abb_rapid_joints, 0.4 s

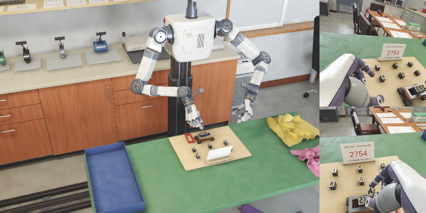R joints 14 29 -38 111 3 -64 88, 546 -113 113, 26 49 -83, 88 -48 0, 9, tips 15 29 124, 15 63 126, 6 43 67, -10 42 59, -22 41 54. L joints 32 46 -57 98 58 -24 56, 560 94 128, 0 -77 -64, -100 0 0, 28, tips 15 -17 124, 15 -76 126, 6 -43 74, -10 -40 66, -22 -39 59. Torso joints 821. Base. Camera 1942 -804 1260, -80 25 -55, 30 95 -1
T_ROB_R: MoveAbsJ [14.5,29.1,-37.7,111.3,3.4,-63.9,87.6], vmax, fine, tool0;
T_ROB_R: g_MoveTo 9.1;
T_ROB_R: Set_thumb [15.2,28.9,124.0];
T_ROB_R: Set_index [15.3,62.5,125.5];
T_ROB_R: Set_middle [6.3,43.5,66.5];
T_ROB_R: Set_ring [-9.8,41.5,59.2];
T_ROB_R: Set_little [-21.6,40.5,53.7];
T_ROB_L: MoveAbsJ [32.4,45.5,-56.7,97.5,57.7,-23.5,56.2], vmax, fine, tool0;
T_ROB_L: g_MoveTo 27.5;
T_ROB_L: Set_thumb [15.5,-17.3,124.3];
T_ROB_L: Set_index [15.5,-76.4,125.7];
T_ROB_L: Set_middle [6.5,-43.3,74.2];
T_ROB_L: Set_ring [-9.9,-40.0,66.1];
T_ROB_L: Set_little [-21.6,-39.3,59.1];
Set_torso [820.6];
Set_base [0.0,0.0,0.0];

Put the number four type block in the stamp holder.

T_ROB_R: MoveAbsJ [24.1,35.0,-46.2,103.4,28.0,-47.8,66.1], vmax, fine, tool0;
T_ROB_R: g_MoveTo 0.0;
T_ROB_R: Set_thumb [16.1,42.2,120.8];
T_ROB_R: Set_index [17.6,49.5,121.3];
T_ROB_R: Set_middle [6.4,45.1,63.8];
T_ROB_R: Set_ring [-10.2,42.9,56.7];
T_ROB_R: Set_little [-21.6,41.0,52.1];
T_ROB_L: MoveAbsJ [32.4,45.6,-56.7,97.6,57.7,-23.5,56.2], vmax, fine, tool0;
T_ROB_L: g_MoveTo 27.7;
T_ROB_L: Set_thumb [15.5,-16.8,124.2];
T_ROB_L: Set_index [15.5,-76.5,125.7];
T_ROB_L: Set_middle [6.5,-43.3,74.4];
T_ROB_L: Set_ring [-10.0,-39.9,65.6];
T_ROB_L: Set_little [-21.4,-39.5,59.1];
Set_base [0.0,0.1,0.0];
